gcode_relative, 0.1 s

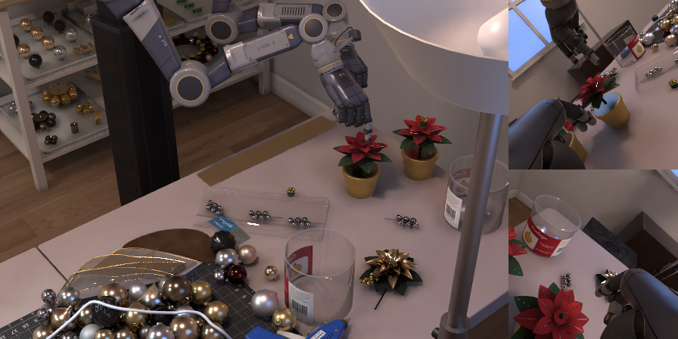R 560 37 192, 4 -1 -100, 97 -25 4, 63, tips 15 -6 125, 15 100 125, 6 44 74, -10 40 66, -21 39 59. L 436 204 124, 28 -25 -93, -69 61 -38, 88, tips 15 5 124, 24 -98 126, 6 -98 126, -10 -40 66, -22 -39 59. Base. Camera 1375 -1289 1234, -51 61 -60, 78 62 -3

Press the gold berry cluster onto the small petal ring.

T1 G91 G1 X-10.0 Y-8.7 Z0.2 A0.1 B0.2 C1.8 S57.8
T1 M100 (thumb) 0.1 1.9 0.3
T1 M100 (index) 0.0 -1.1 0.6
